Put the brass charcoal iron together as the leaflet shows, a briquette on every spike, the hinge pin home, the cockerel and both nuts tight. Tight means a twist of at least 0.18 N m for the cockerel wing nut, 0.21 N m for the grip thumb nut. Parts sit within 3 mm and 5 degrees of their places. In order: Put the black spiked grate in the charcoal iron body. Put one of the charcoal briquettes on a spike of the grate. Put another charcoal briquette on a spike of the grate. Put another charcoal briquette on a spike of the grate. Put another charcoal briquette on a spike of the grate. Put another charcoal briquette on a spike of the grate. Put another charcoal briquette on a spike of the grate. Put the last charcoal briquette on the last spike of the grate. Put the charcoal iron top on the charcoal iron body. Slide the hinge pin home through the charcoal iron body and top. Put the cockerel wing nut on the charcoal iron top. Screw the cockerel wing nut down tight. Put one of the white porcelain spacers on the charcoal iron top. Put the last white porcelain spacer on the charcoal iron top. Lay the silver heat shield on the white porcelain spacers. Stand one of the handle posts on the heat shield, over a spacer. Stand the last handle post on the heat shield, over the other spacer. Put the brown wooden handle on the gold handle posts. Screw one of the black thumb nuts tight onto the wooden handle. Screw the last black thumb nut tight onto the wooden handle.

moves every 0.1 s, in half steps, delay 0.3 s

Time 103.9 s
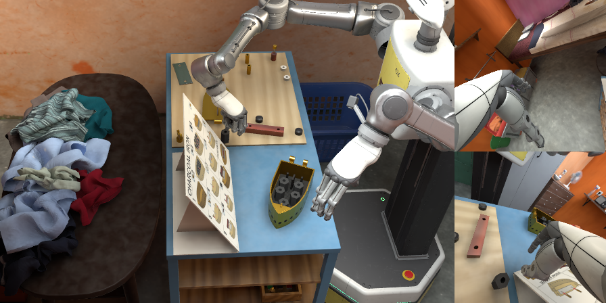C545 R514835607500600500579500438018t515527634i516575635m507547580r489543571e546769685 L566745457500600500572500570104t509510633i525388635m507387635r489387631e665734470

R498530508e499522494
R501512504
hold
hold
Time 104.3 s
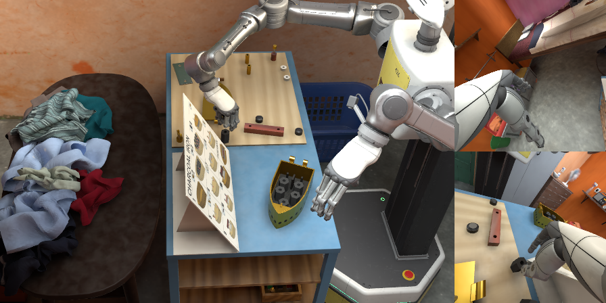C545 R509841616500600500577500436018t515527634i516575635m507547580r489543571e547773688 L566745457500600500572500570104t509510633i525388635m507387635r489387631e665734470

R500506498500504502500t500499500i500501500
R501514496500506502500t500498500i500502500
R502524498500506500500
R502528500
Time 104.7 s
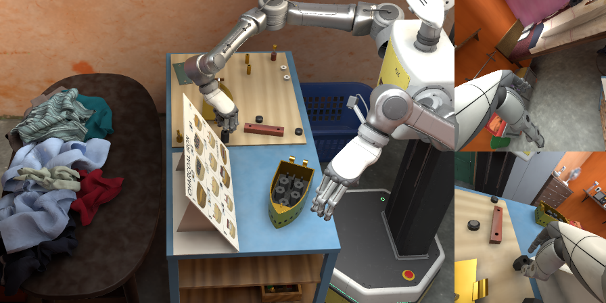C545 R509843616500600500577500436018t515527634i516575635m507547580r489543571e547774689 L566745457500600500572500570104t509510633i525388635m507387635r489387631e665733470

R502520502
hold
hold
R502498500
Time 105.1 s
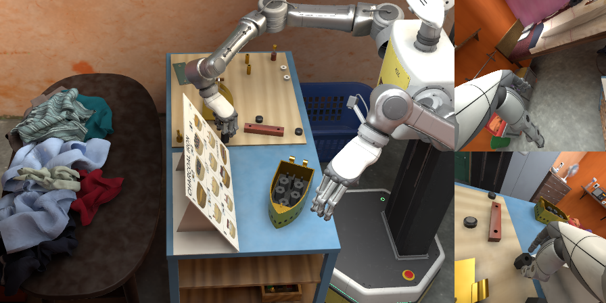C545 R508848615500600500574500433021t514525634i516576635m507547580r489543571e547777688 L566745457500600500572500570104t509510633i525388635m507387635r489387631e665734470

Rt501503500i500499500
Rt501506500i500495500
Rt501506500
Rt501505500i500495500
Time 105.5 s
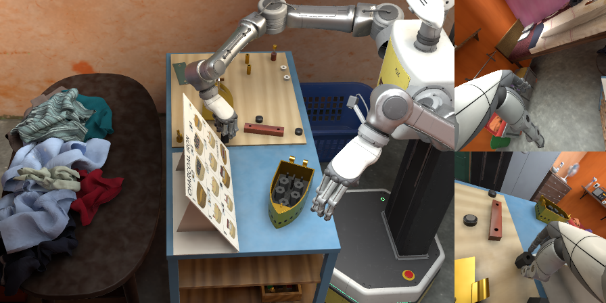C545 R508849615500600500574500433021t514525634i516576635m507547580r489543571e547777688 L566745457500600500572500570104t509510633i525388635m507387635r489387631e665733470

Rt501505500i500495500
Rt500504499i500496499
Rt501511497i502489497m500500497r500500497
Rt502518494i503482494
Rt502520494i503481494m500500496r500500497
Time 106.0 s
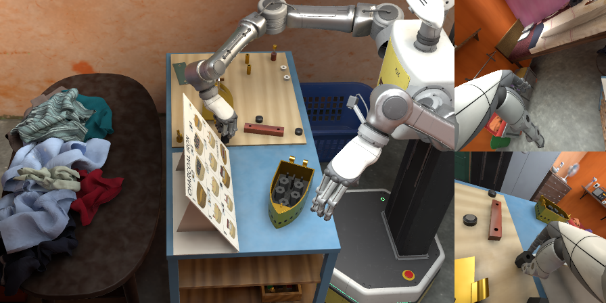C545 R508849615500600500574500433013t515531635i516572636m507547580r489543571e547777688 L566745457500600500572500570104t509510633i525388635m507387635r489387631e665734470

Rt502520494i503480494m500500497r500500497
Rt502520494m500500497r500500497
Rt502520494m500500497r500500497
R502496502t502520493m500500497r500501497
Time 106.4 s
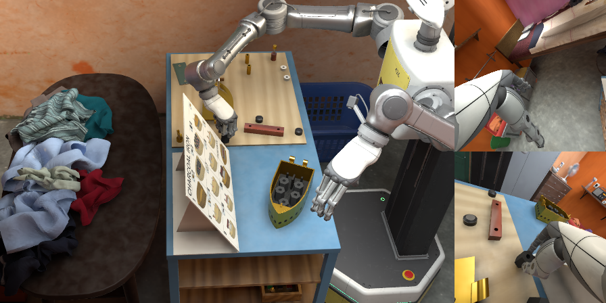C545 R508849615500600500574500433010t516532634i517571635m507547577r489543568e547777688 L566745457500600500572500570104t509510633i525388635m507387635r489387631e665734470

R504488503t502520493m500500497r500501497
R506474501t502520493m500500497r500501497
R514452491500498500500t502519494i502480493m500500497e498472498
R527432479500496500500t502519494m500501497r500501498e497458493
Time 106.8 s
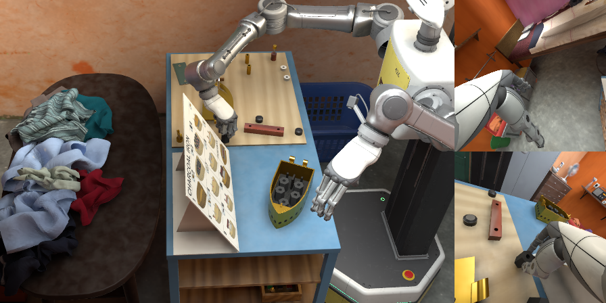C545 R508849615500600500574500433010t516532634i518570636m507548573r489544564e547777688 L566745457500600500572500570104t509510633i525388635m507387635r489387631e665734470

R547422460500492500500t502519494e496454487
R561426447500490500500t502519494r500502499e498456481
R574446433500488500500t502519494
R581468428500486498500t502519494
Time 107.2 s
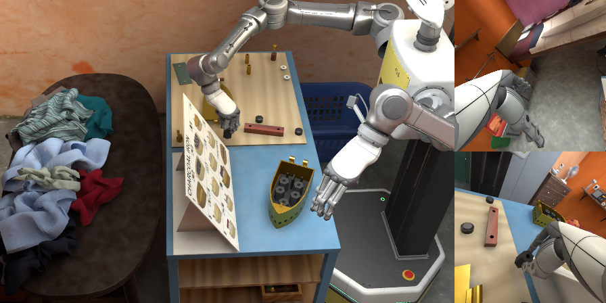C545 R511840613500600500575500434010t516533634i517571635m507548569r489545561e547771689 L566745457500600500572500570104t509510633i525388635m507387635r489387631e665734470

R584484427500484498500t502520494
R582494426498484500500t502520494e494496446
R584498425498486500500t502520494e497498444
R584498425498486500500t502520494e498500438
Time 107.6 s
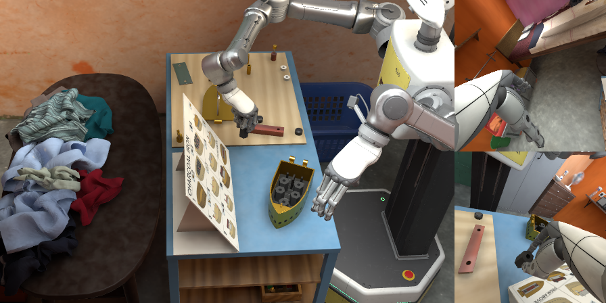C545 R525828600499600501581501441011t516532634i517570635m507549568r489547560e547764684 L567745457500600500572500570104t509510633i525388635m507387635r489387631e665733470

R584498427498486500500t502520494e500502437
R581500430498486500500t502520494e502502435
R568500442498488500500t503520494e503504442
R554504453498490498500e504508448
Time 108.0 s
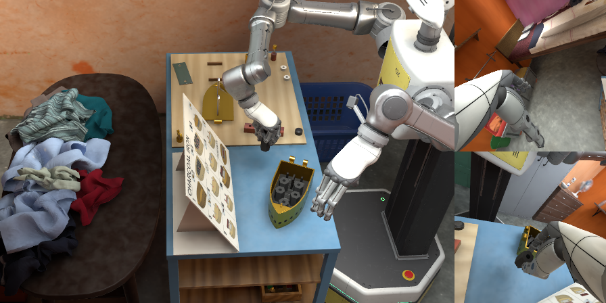C545 R542828583499600501587501450011t516532634i517570635m507549568r489547560e546763673 L566745457500600500572500570104t509510633i525388635m507387635r489387631e665733470

R534522470498494498500e503514462
R519538485e501526476
R509530498
R504512501500500502500
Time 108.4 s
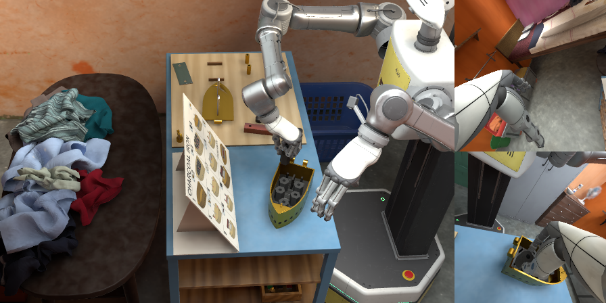C545 R556828570500600500591501458011t516532634i517570635m507549568r489547560e547763662 L566745457500600500572500570104t509510633i525388635m507387635r489387631e665734470

hold
R504496503
hold
R500502502498500498500
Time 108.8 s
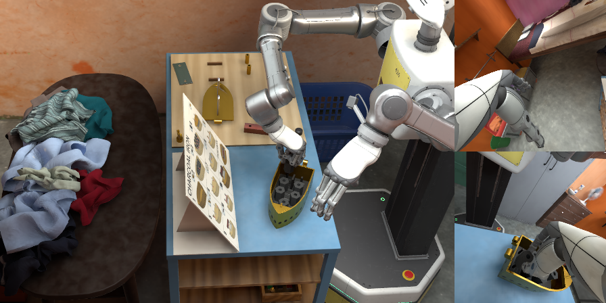C545 R559834568500600500591500459011t516532634i517570635m507549568r489547560e547766659 L566745457500600500572500570104t509510633i525388635m507387635r489387631e665733470

R498506502497500495500
R500514502
R502518502498500498500
R502520502
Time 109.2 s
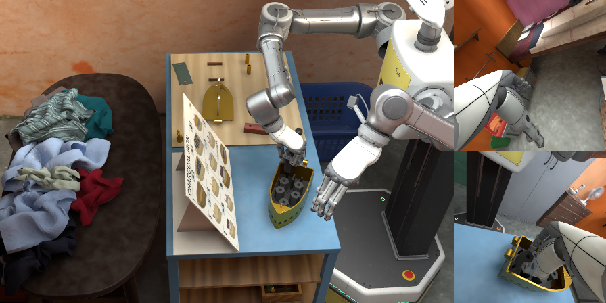C545 R559834568500600500591500459011t516532634i517570635m507549568r489547560e547766659 L566745457500600500572500570104t509510633i525388635m507387635r489387631e665733470

R502516502
R502508502
R502502502
hold
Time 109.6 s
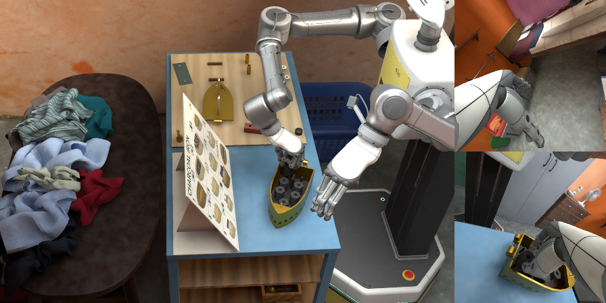C545 R558838568502600499591497459011t516532634i517570635m507549568r489547560e547770659 L566745457500600500572500570104t509510633i525388635m507387635r489387631e665733470

hold
Rt502515496i501485496
Rt501505499i500495499
Rt500499500i501500500
Ri501500500
